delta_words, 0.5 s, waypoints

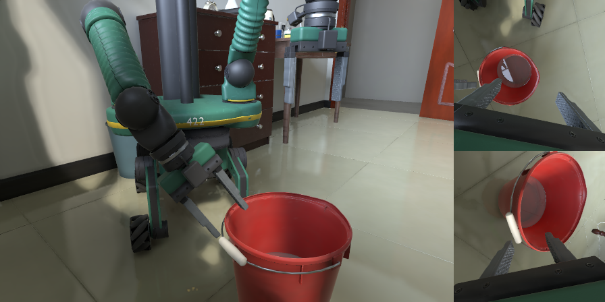R -2 287 482, 57 82 3, 73 -53 44, 64. L 196 78 647, 0 100 0, 96 0 27, 110. Camera 606, 0 30 95, 100 1 0

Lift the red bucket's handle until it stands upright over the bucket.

R right 2 down 32 tipaway 0 L right 0 tipaway 0
